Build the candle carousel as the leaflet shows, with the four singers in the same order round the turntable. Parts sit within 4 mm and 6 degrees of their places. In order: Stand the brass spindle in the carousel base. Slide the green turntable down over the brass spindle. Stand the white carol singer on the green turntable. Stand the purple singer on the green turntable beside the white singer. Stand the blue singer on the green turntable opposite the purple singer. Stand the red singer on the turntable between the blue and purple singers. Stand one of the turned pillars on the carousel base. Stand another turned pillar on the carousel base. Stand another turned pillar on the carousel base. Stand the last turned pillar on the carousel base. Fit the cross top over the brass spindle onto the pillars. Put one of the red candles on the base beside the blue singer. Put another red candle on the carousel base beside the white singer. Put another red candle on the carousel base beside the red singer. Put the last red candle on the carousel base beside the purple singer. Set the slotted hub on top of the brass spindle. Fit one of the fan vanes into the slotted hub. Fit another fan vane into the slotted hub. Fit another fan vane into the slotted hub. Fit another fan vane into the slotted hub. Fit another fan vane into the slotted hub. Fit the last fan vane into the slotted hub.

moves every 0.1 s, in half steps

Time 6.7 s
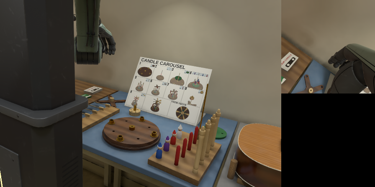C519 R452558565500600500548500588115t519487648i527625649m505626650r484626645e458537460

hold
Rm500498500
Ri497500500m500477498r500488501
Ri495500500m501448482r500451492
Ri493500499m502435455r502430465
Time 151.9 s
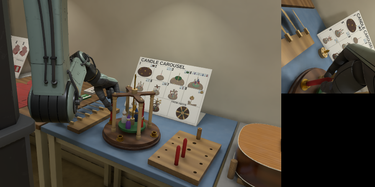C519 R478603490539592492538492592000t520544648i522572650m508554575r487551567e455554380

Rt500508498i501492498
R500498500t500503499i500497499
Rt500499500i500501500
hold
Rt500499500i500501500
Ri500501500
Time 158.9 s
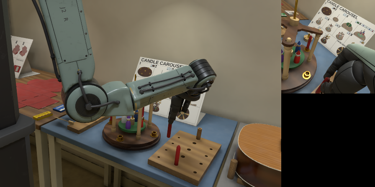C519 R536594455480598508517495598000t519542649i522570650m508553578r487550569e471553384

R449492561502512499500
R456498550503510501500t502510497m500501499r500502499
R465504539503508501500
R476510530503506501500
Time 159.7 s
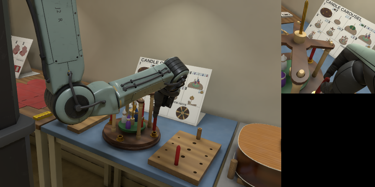C519 R525597469481598511526494596001t520542649i522570650m508555576r487552567e464554383

hold
hold
R502502499
R503506498
R503508498
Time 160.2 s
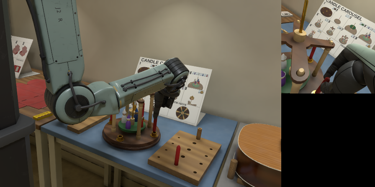C519 R525597468481598511526494596001t520542649i522570650m508555576r487552567e464554383

R502510499
R502510499
R499510498
R499510498
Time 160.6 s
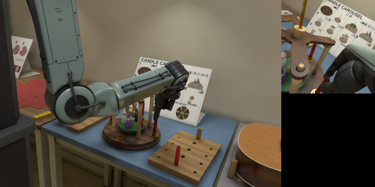C519 R526600468481598511526494596001t520542649i522570650m508555576r487552567e464554383

R500510500
R500510500
R500510500502500499500
R497508499
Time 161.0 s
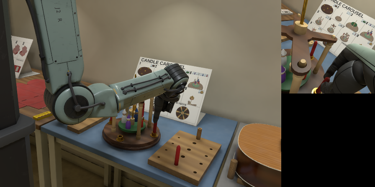C519 R526602468482598511526494596001t520542649i522570650m508555576r487552567e463554382

hold
R500500500
hold
hold
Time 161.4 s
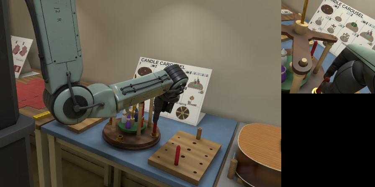C519 R525602468482598512526493596001t520542648i522570650m508555576r487552567e463554382

hold
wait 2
R500500500t501506498i500495498
R500498500t500501500i500499500
Rt500499500i500501500
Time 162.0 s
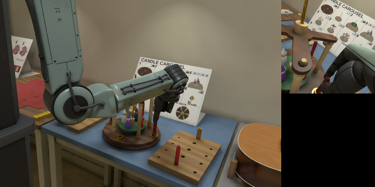C519 R525602468482598511526494596001t520542648i522571650m508555576r487552567e463554382

hold
R500500500t500499500i500501500
Rt500499500
Rt500496500i499505500
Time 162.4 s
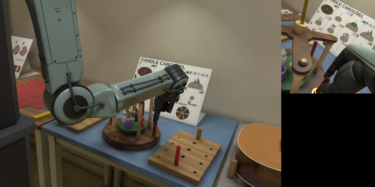C519 R525602468482598511526493596004t519540649i522572651m508555576r487552567e463554382

R500498500t500492500i499508500m500498504r500498505
R500484500m500499504r500497508
R501470497m500500507r500497508
R501460497i499502500m500500504r500499506
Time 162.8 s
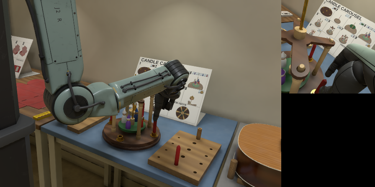C519 R525597468482598512526493596015t519532649i521580651m508553581r487549575e463554382

R501456494499496498500m500497506r500499505
R511462476497488492500m500498505
R524476452497480485500m500500506r500500502
R532488425498472478500
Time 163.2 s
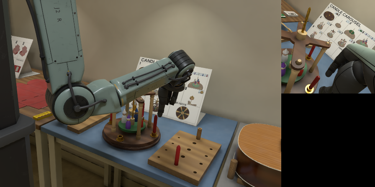C519 R529590460490599509514493599015t519532649i520581651m508552588r487548579e464554382

R535496402497464473500
R534506390499460472500
R531514390502460473500
R528516403503464475500
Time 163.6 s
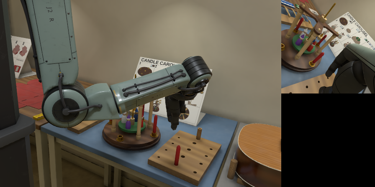C519 R538592436509599511484491598015t519532649i520581651m508552589r487548580e462554379

R526520419503470479500
R521526439500478486500
R514528458501486490500
R507530477498492494500
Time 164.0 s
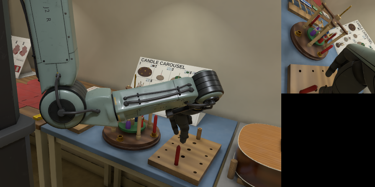C519 R542597424517597515468491594015t519532649i520581651m508552589r487548580e463554378

R502528492
R502518499
hold
hold
hold
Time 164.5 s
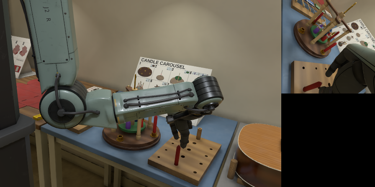C519 R542601424518597514468492594015t519532649i520581651m508552589r487548580e463554378

R499510498
R500522500501500502500
R500528500
R501528502
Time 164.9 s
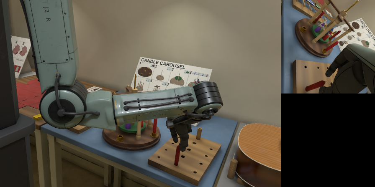C519 R542605424517597514468492594015t519532649i520581651m508552589r487548580e463554378

R500524500
R500518500t500502500i500496500
R500510500t500505500i501493500
Rt500505500i501493500
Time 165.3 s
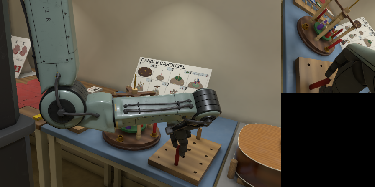C519 R542609424517597514468492594012t519534649i520578651m508552589r487548580e463554378

Rt500505500i501493500
Rt500504500i501493500
Rt500504500i501493500
Rt500504500i501493500
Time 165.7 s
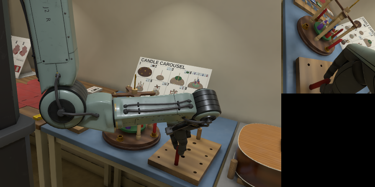C519 R542609424517597514468492594003t519539649i522570651m508552589r487548580e463554378

Rt500502500i500497499
Rt501505498i501493497m500500499r500500499
Rt501510497i501490496m500500496r500500496
Rt501511496i502489496
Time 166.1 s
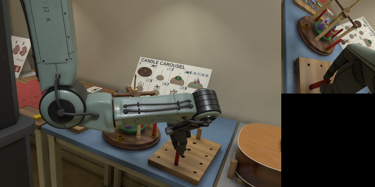C519 R542609424517597514468492594001t519539649i522568650m508552588r487548578e463554378

R500496500t501511497m500500496r500500496
R500490500m500500496r500500497
R500476500m500500496r500500497
R498466501m500500496r500500497
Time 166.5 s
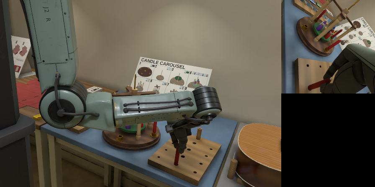C519 R542606424517597514468492594001t519540648i522567650m508553583r487549574e463554378

R493462504500498500500m500500496r500501497
R484464508500494500500
R463466517500488500500m500500497r500501497
R441466526500482500500
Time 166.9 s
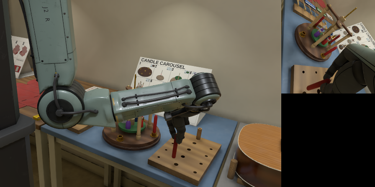C519 R538598426517597515463492593001t519540648i522567650m508553579r487550570e461554378

R422466538500474500500m500501497r500501498
R408468545502468499500
R401470549503464501500r500502499
R400474552501464502500
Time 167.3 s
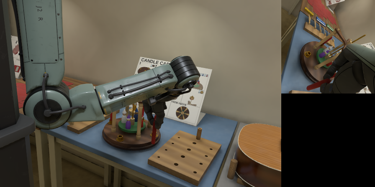C519 R518591435514597519443492582001t519540648i522567650m508554576r487551568e453554376

R404482557501464502500
R407492559502464503500
R420504556502468503500
R435516551501474502500
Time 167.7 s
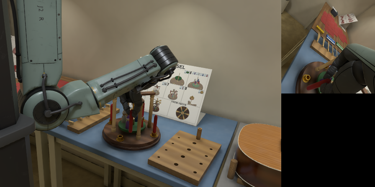C519 R498589448509597521424493564001t519540648i522567650m508554576r487552568e451554374

R454526544500480504500
R469530534500484504500
R484528520
R494524506503498501500
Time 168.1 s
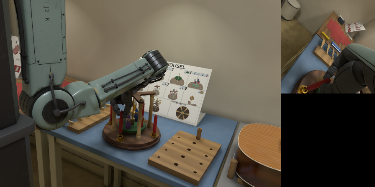C519 R491595455505598521417492555001t519540648i522567650m508554576r487552568e453554375

R500514500
hold
hold
R500502500
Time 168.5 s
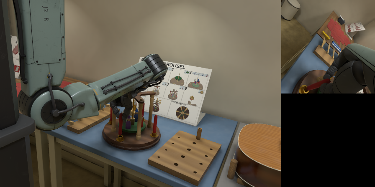C519 R491596455505597522417492555001t519540648i522567650m508554576r487552568e452554374

R500506500
R501508502t502511497
R503510501
R503510501
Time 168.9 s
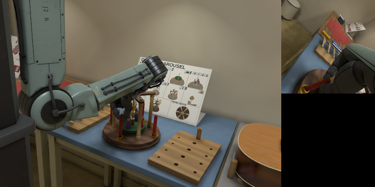C519 R491598455505597522417492555001t519540648i522567650m508554576r487552568e452554374

R502510499
R500510500
R498510501
R498510501
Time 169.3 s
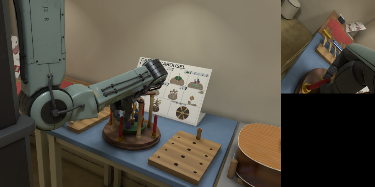C519 R491600455505597522417492555001t520540648i522567650m508554576r487552568e452554374

R500508500499500498500
R500508500
R498508501
hold
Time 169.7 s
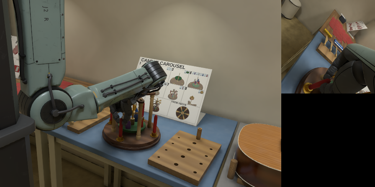C519 R491602455506597522417492555001t519540648i522567650m508554576r487552568e452554374

R500500500
hold
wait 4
R499500498t502509498i501492498
Rt501503499i501497499
